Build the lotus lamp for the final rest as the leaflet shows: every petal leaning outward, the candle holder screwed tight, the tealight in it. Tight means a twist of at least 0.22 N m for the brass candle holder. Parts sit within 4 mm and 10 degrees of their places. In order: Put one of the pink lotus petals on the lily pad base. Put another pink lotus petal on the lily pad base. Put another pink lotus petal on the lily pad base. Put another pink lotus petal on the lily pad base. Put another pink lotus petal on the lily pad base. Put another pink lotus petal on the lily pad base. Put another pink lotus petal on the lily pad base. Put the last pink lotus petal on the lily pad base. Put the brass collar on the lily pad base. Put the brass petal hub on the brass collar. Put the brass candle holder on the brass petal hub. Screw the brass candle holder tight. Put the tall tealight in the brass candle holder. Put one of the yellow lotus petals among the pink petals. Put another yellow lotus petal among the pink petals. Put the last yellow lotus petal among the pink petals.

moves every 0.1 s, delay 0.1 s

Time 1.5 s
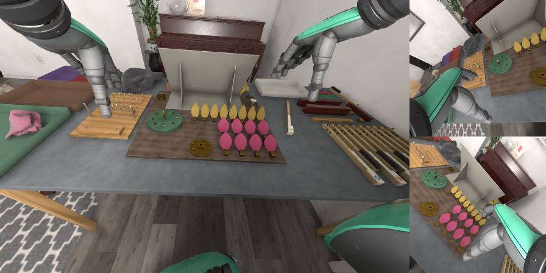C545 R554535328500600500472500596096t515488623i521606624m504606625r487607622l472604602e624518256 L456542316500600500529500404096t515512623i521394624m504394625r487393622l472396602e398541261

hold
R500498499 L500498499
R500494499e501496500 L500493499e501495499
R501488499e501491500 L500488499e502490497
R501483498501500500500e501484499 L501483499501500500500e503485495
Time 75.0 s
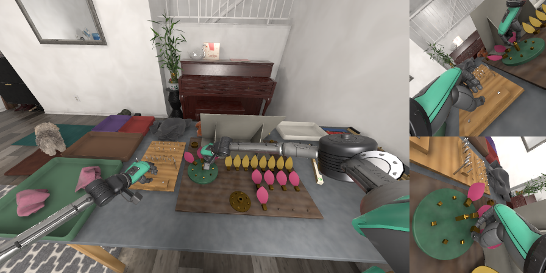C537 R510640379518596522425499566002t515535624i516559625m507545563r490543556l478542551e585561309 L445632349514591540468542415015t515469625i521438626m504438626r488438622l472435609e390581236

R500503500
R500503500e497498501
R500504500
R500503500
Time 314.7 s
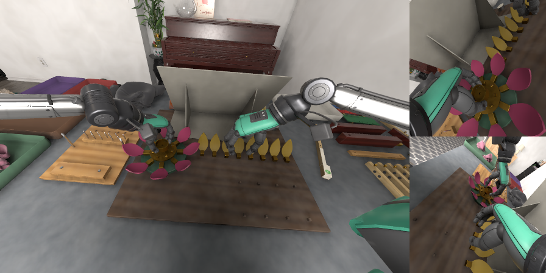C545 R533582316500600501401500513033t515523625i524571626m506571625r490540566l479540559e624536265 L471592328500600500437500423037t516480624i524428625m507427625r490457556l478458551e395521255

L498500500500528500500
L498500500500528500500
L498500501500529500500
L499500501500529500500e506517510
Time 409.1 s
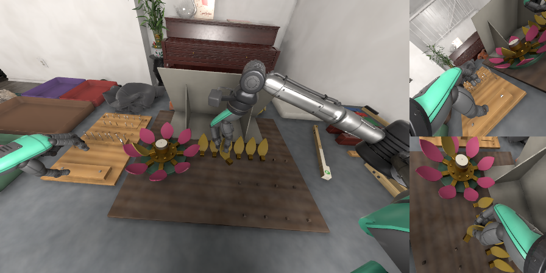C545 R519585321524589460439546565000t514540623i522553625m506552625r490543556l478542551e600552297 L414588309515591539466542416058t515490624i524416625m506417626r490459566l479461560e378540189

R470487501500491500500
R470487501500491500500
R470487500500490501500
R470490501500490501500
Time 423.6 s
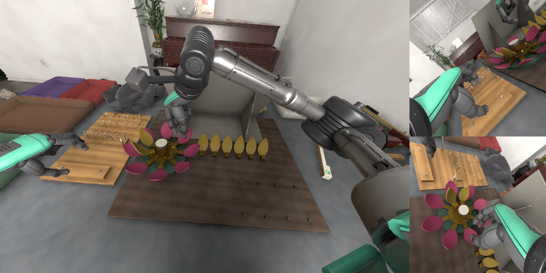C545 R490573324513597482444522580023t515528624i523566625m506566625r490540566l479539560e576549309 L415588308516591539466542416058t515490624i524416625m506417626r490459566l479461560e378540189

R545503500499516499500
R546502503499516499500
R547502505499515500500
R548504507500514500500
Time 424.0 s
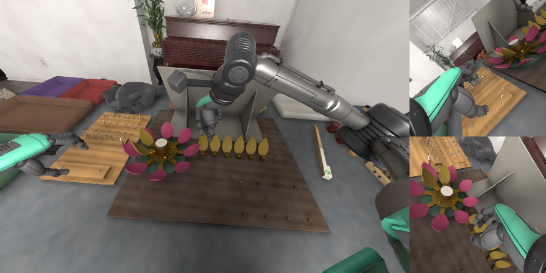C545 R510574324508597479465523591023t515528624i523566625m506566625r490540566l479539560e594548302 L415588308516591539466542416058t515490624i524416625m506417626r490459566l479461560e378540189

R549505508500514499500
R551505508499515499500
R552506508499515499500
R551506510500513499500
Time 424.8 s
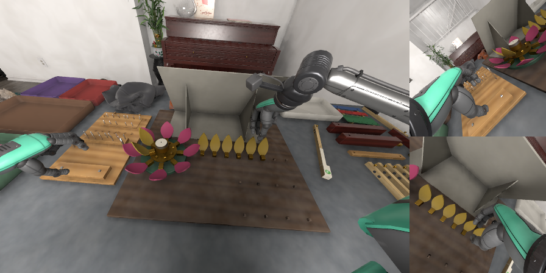C545 R552579333500597477501523597023t515528624i523566625m506566625r490540566l479539560e621539272 L415588308516591539466542416058t515490624i524416625m506417626r490459566l479461560e378540189

R533511519500503499500
R519512515
R507512508
R500508503501500500500
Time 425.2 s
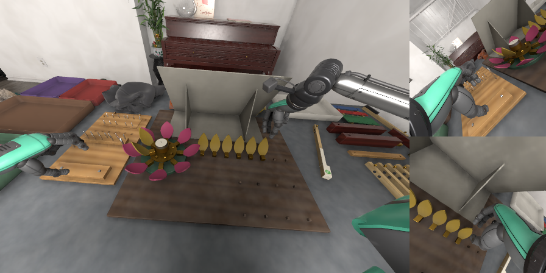C545 R564584339499597476504524597023t515528624i523566625m506566625r490540566l479539560e623536266 L415588308516591539466542416058t515490624i524416625m506417626r490459566l479461560e378540189

hold
hold
hold
R500503500
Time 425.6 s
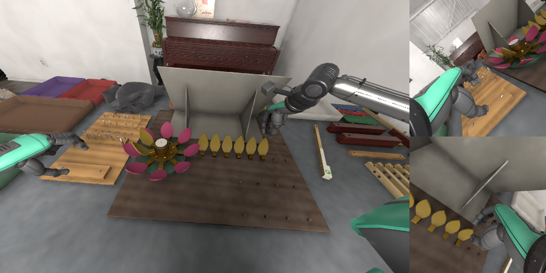C545 R564586340499597477504523597023t515528624i523566625m506566625r490540566l479539560e624537266 L415588308516591539466542416058t515490624i524416625m506417626r490459566l479461560e378540189

R499508499499500500500
R499512498496500500500
R499514497494501500500
R499516497492500501500
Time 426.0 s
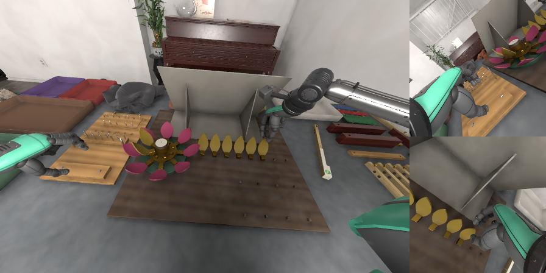C545 R563590339499596472505528596023t515528624i523566625m506566625r490540566l479539560e623538267 L415588308516591539466542416058t515490624i524416625m506417626r490459566l479461560e378540189

R499516496491500501500
R499516496490500500500
R499514496491500500500
R499510496493500500500
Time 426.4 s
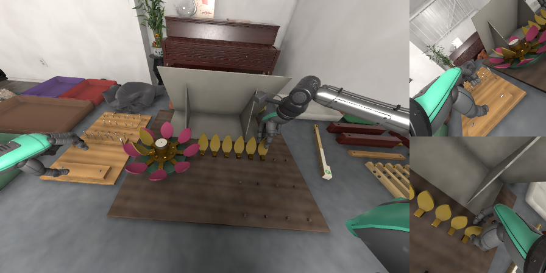C545 R563597337498591459504541591023t515528624i523566625m506566625r490540566l479539560e621541271 L415588308516591539466542416058t515490624i524416625m506417626r490459566l479461560e378540189

R500506498496500500500
R501503499
hold
hold
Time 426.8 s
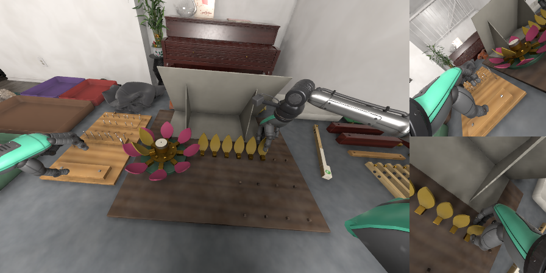C545 R563599336498589455504545589023t515528624i523566625m506566625r490540566l479539560e621542272 L415588308516591539466542416058t515490624i524416625m506417626r490459566l479461560e378540189

hold
Rt500504500i500496500m500495500
hold
Rt500504500i500496500m500495500
Rt500504500i500496500m500495500
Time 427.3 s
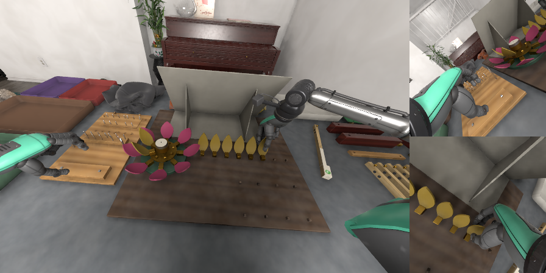C545 R563599336498590455504545589016t515531624i523562625m506562625r490540566l479539560e621542272 L415588308516591539466542416058t515490624i524416625m506417626r490459566l479461560e378540189

Ri500496500m500495500
Rt500503500i500496500m500495500
Rt500504500i500496500m500495500
Ri500496500m500494499
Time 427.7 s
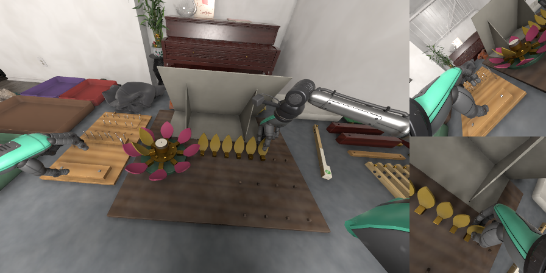C545 R563599336498590455504545589007t515535624i523558625m506556626r490540566l479539560e621542272 L415588308516591539466542416058t515490624i524416625m506417626r490459566l479461560e378540189

Rt500504500i500496500
Rt500501500i500495500m500499500
Ri500498500m500499500
Rt501514495i499495497m499493496r500500499l500500499
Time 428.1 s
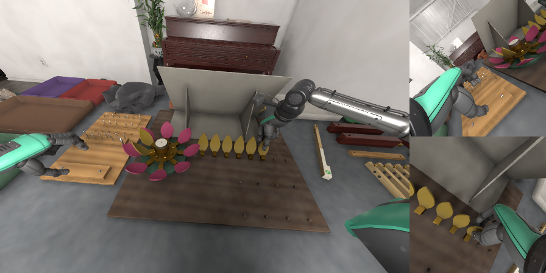C545 R563599336498590456504545589002t515536625i524553626m506553626r490540566l479539560e621542272 L415588308516591539466542416058t515490624i524416625m506417626r490459566l479461560e378540189

Rt503527488i497490494m499486492r500500497l500500497
Rt505535481i496485492m498483489l501500497
Rt505533483m498483490r500500497
R500499500t504532483r500500497l501501498
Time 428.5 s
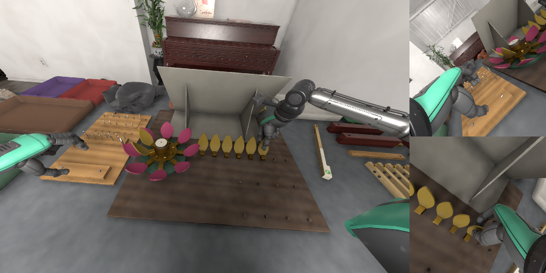C545 R563599336498590455504545589000t515540623i520553624m507552625r490540563l479539557e621542272 L415588308516591539466542416058t515490624i524416625m506417626r490459566l479461560e378540189

R500498500i500484493l501500498
R501496500r500500497l500500498
R501495500l500500498
R500494500i493488494m499482489r500501497l500500498
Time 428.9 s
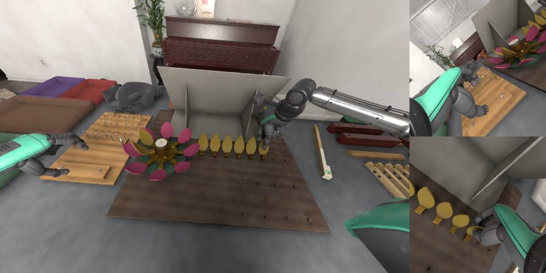C545 R563598336498590456504544589000t515539624i527551624m506552625r490540560l479540554e621541272 L415588308516591539466542416058t515490624i524416625m506417626r490459566l479461560e378540189

R500494500
R500493500i494487494r500501498l500501498
R500493500i498484493
R500494500
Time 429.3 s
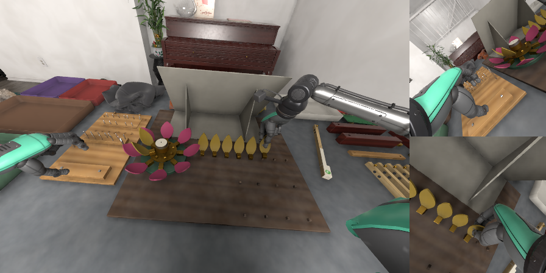C545 R563595336498590456504544589000t515540623i522554625m506551625r490541557l479540552e621541272 L415588308516591539466542416058t515490624i524416625m506417626r490459566l479461560e378540189

R500494500i498483492m499484490r499501499l500501499
R500495500
Ri494486493r500501499
hold
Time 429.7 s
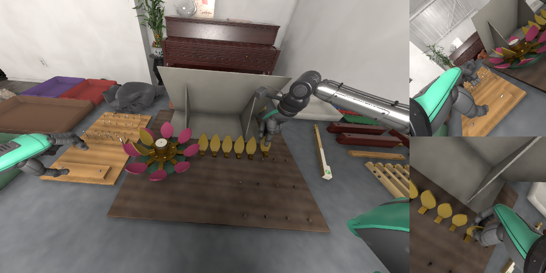C545 R563593336498590456504544589000t515539623i528551624m506552625r490542556l478541551e621541272 L415588308516591539466542416058t515490624i524416625m506417626r490459566l479461560e378540189

hold
R498499493500500499500
R495499486500500498500
R490498479500500497500t505532483m498482489r499501500
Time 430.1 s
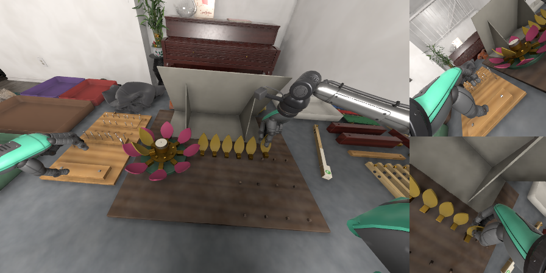C545 R562593333499590456505544589000t515539623i527551624m506552625r490542556l478541551e621540271 L415588308516591539466542416058t515490624i524416625m506417626r490459566l479461560e378540189

R487498474500499497500
R484498476500496497500
R482498482500493498500
R480498489500490499500
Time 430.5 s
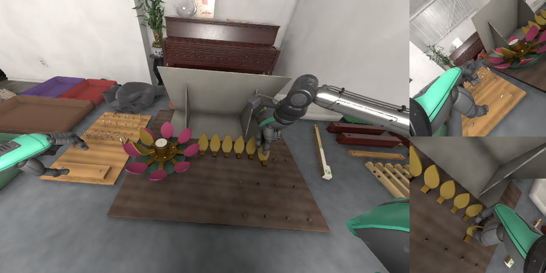C545 R557593324505590456503544590000t515539623i527551624m507552625r489543556l478541551e622540270 L415588308516591539466542416058t515490624i524416625m506417626r490459566l479461560e378540189

R479498494500488500500t505532483i493486493
R477498496499487500500e491505516
R476498496499487500500e490505517 Le500501499
R475497495500488501500
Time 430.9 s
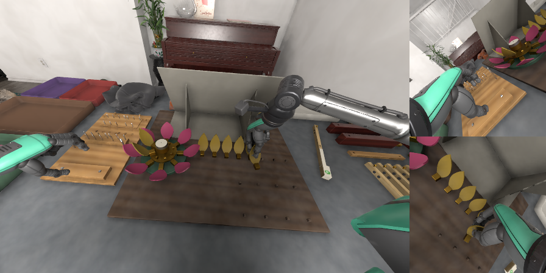C545 R546592322514590458485544589000t515540623i523553625m507552625r489543556l478541551e617544278 L414588309516591539466542416058t515490624i524416625m506417626r490459566l479461560e378540190

R475497493500487501500
R475496494500487500500
R476498494500487500500
R476499494500487500500
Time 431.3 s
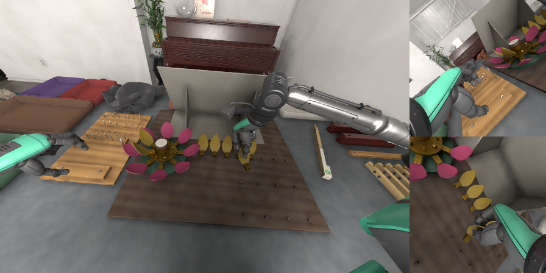C545 R536591319522590461468544584000t515540623i523553625m507552625r489543556l478541551e612547285 L415588308516591539466542416058t515490624i524416625m506417626r490459566l479461560e378540189

R477498494500487500500
R477499495500487501500
R478499497500488501500
R481497497500488500500
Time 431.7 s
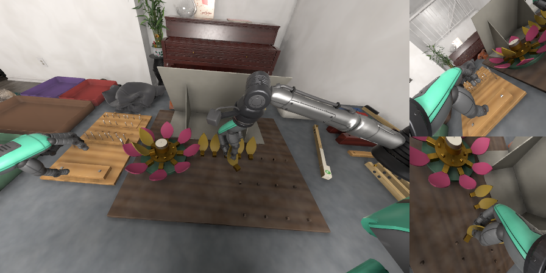C545 R527591317528590466454544577000t515540623i523553625m507552625r489543556l478541551e607549291 L415588308516591539466542416058t515490624i524416625m506417626r490459566l479461560e378540189

R483494496500487500500
R484492495500487500500
R485491495500487500500
R486492496500487500500
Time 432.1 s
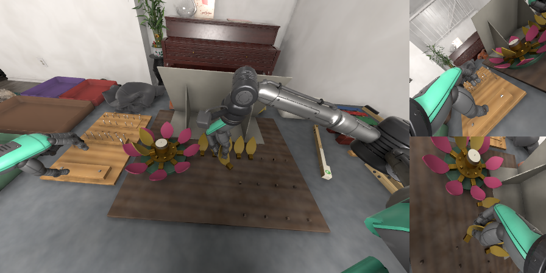C545 R520588316534590472440544567000t515540623i523553625m507552625r489543556l478541551e600551296 L415588308516591539466542416058t515490624i524416625m506417626r490459566l479461560e378540189

R485492496500487501500
R485492495500487501500
R486492494500487500500
R487492494500487500500
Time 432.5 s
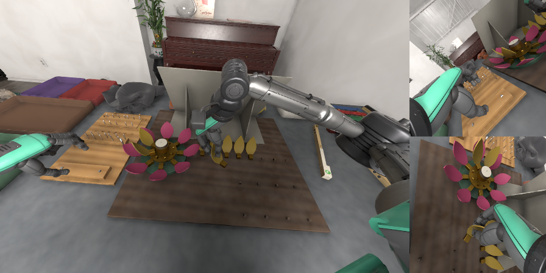C545 R513584314539590480427544552000t515540623i523553625m507552625r489543556l478541551e593552301 L415588308516591539466542416058t515490624i524416625m506417626r490459566l479461560e378540189

R487492495500488500500
R486492495500488500500
R486493494500487500500
R487493494500487500500e487495507
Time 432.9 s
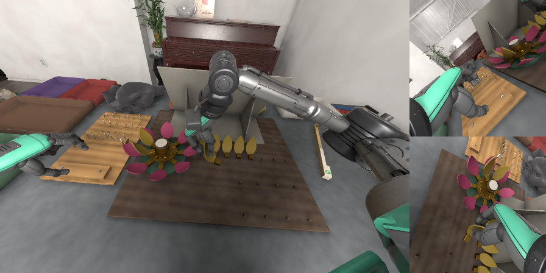C545 R507581312542590488418544537000t515540623i523553625m507552625r489543556l478541551e587551305 L415588308516591539466542416058t515490624i524416625m506417626r490459566l479461560e378540189

R487492495500487500500
R486492496500487500500
R486493496500487500500
R487495497500487500500
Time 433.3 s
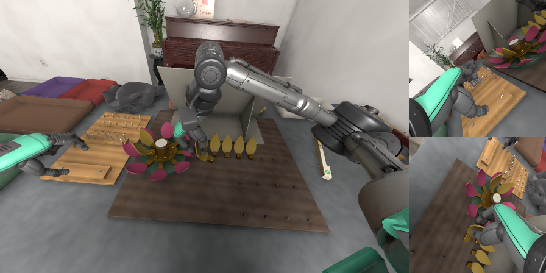C545 R502578311544590496413544522000t515540623i523553625m507552625r489543556l478541551e582550307 L415588308516591539466542416058t515490624i524416625m506417626r490459566l479461560e378540189

R488496497500487501500
R488498497500488501500
R489499497500488500500
R489499497500487500500
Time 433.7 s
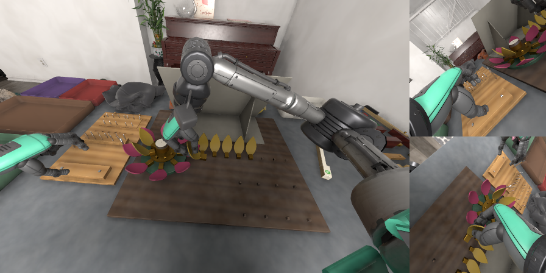C545 R496577310544590504410543505000t515540623i523553625m507552625r489543556l478541551e577550309 L415588308516591539466542416058t515490624i524416625m506417626r490459566l479461560e378540189

R489499497500487500500
R490500498500487500500
R490500499500487500500
R490499499500487500500
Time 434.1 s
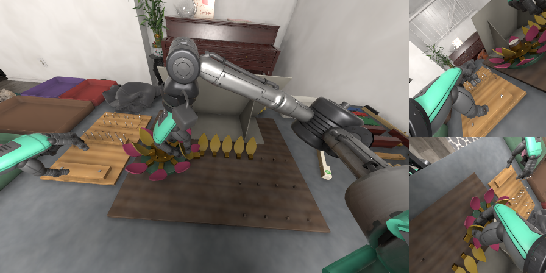C545 R492577310542590513411544487000t515540623i523553625m507552625r489543556l478541551e571550311 L415588308516591539466542416058t515490624i524416625m506417626r490459566l479461560e378540189

R490499499500487500500
R490499498500487500500
R490500497500487501500t504531484i497485493m497482488
R490500497500487501500
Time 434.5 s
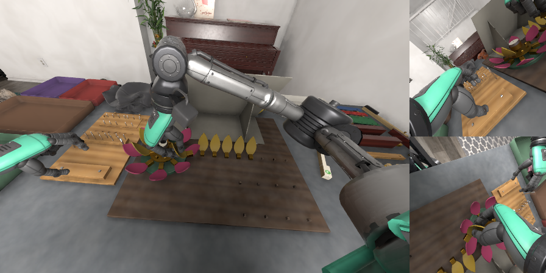C545 R487577309539590521415544470000t515540623i522553625m507552625r489543556l478541551e566550311 L415588308516591539466542416058t515490624i524416625m506417626r490459566l479461560e378540189

R490500498500488500500
R490499498500488500500
R490499498500487500500i500483492m498484490
R489499499500487500500
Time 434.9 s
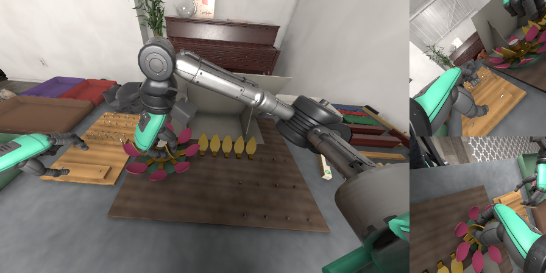C545 R482577309533590528424543452000t516539623i520553625m506550624r489543556l478541551e560550312 L415588308516591539466542416058t515490624i524416625m506417626r490459566l479461560e378540189

R489498499500487500500
R487498499500487500500
R486499500500487500500t502532483i499484492
R484499500500487500500
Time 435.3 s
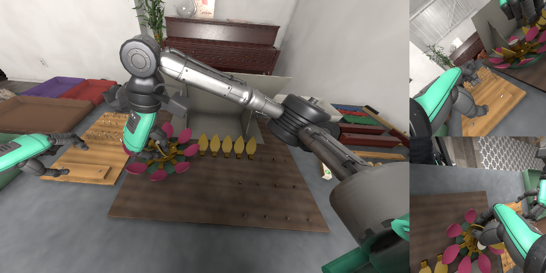C545 R477576309528590534433544440000t516539623i521553625m506550624r489543556l478541551e556550312 L415588308516591539466542416058t515490624i524416625m506417626r490459566l479461560e378540189

R483499501501487500500
R483499502501487500500t501532484i497486493
R483500502500487501500e484494499
R483501501500488501500e486494499
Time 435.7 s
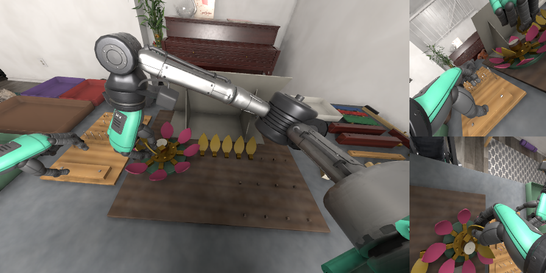C545 R468576310520590539448544426000t516540624i522553625m506551624r489543556l478541551e547548312 L415588308516591539466542416058t515490624i524416625m506417626r490459566l479461560e378540189

R486503501500490500500e488493499
R492506500500494500500e495493500
R497507500e501495501
R500505500e502498501
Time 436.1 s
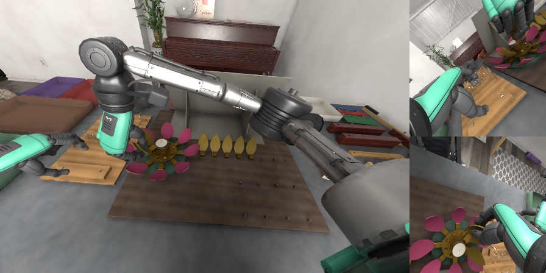C545 R464579310516590541456544422000t516540624i522554625m506551624r489543556l478541551e544545312 L415588308516591539466542416058t515490624i524416625m506417626r490459566l479461560e378540189

hold
hold
hold
R501503500500500499500
R501506500500499497500
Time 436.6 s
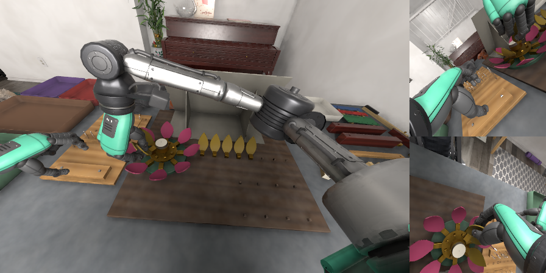C545 R464579310516590541455544422000t516540624i522554625m506551624r489543556l478541551e544545312 L415588308516591539466542416058t515490624i524416625m506417626r490459566l479461560e378540189

R500507500500498497500t500531484i498484493
R499507501499498497500
R499508501499499497500
R499508500500499497500
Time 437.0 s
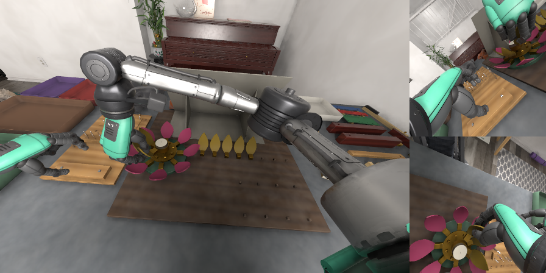C545 R464582310519589541459545420000t515540624i521553625m506551624r489543556l478541551e542546312 L415588308516591539466542416058t515490624i524416625m506417626r490459566l479461560e378540189

R499508501500499496500
R499508501500499496500
R500508501500498497500
R500507501500498498500
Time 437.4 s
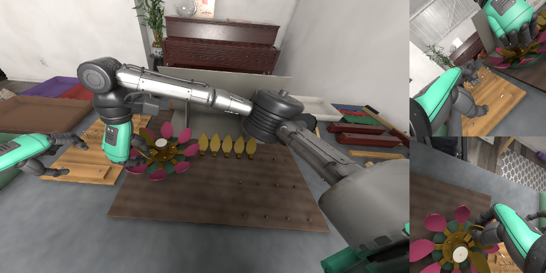C545 R464586311524588541464547420000t515540624i521553625m506551624r489543556l478541551e539547311 L415588308516591539466542416058t515490624i524416625m506417626r490459566l479461560e378540189

hold
R500501500500500499500
hold
R500499500
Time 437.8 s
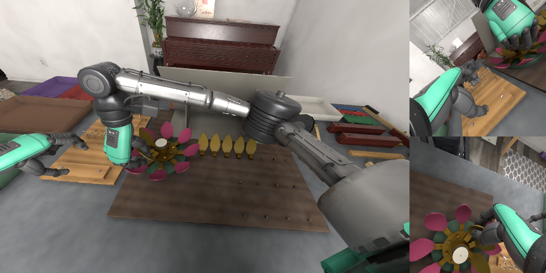C545 R464588311525588541465547419000t515540624i521553625m506551624r489543556l478541551e538547311 L415588308516591539466542416058t515490624i524416625m506417626r490459566l479461560e378540189

Rt499531483m499484490
hold
R500500499500499500500
R500499499499496499500e499494500
R501499499499494498500e497490500
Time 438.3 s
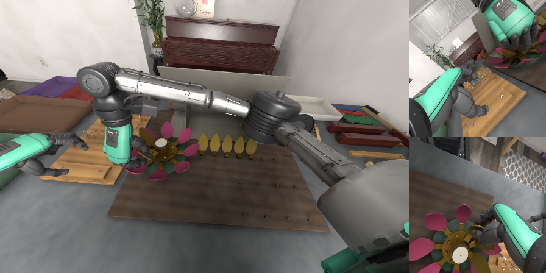C545 R464588311524588541466547419000t514540623i521553625m505551624r489543556l478541551e538547311 L415588308516591539466542416058t515490624i524416625m506417626r490459566l479461560e378540189

R501499499499494498500e497490500
R501500499499496498500e498494500
hold
hold
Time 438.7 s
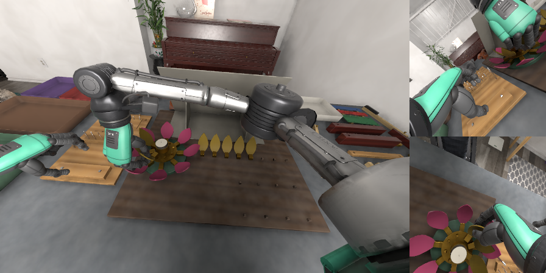C545 R464588311524588541474547416000t514540623i521553625m505551624r489543556l478541551e537543311 L415588308516591539466542416058t515490624i524416625m506417626r490459566l479461560e378540189

hold
Rt499531484m500485491
R500500500
R500501500
R500502499
